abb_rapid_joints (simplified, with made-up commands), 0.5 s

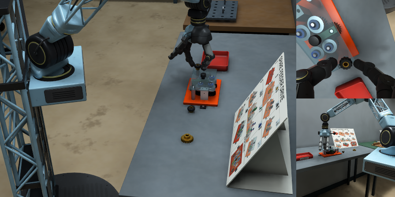R joints 44 42 64 114 -47 55 -84, 643 35 95, 0 0 -100, -62 79 0, 35, tips 0 -30 176, 30 120 161, 0 28 178, -30 120 160. Torso joints 472. Camera 207 -1664 949, 11 86 -50, 99 -15 -5
MoveAbsJ [44.3,41.7,63.8,114.1,-46.8,54.9,-84.4], v10, fine, tool0;
g_MoveTo 35.1;
Set_thumb [0.0,-30.5,175.7];
Set_index [30.3,120.0,161.1];
Set_middle [0.0,27.9,178.2];
Set_ring [-30.3,120.5,160.4];
Set_torso [472.0];

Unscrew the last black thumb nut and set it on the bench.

MoveAbsJ [37.0,34.4,51.8,113.9,-36.1,49.2,-38.0], v100, fine, tool0;
Set_thumb [0.0,-30.6,175.7];
Set_index [30.3,124.5,157.0];
Set_middle [0.0,28.2,178.3];
Set_ring [-30.3,124.5,157.1];
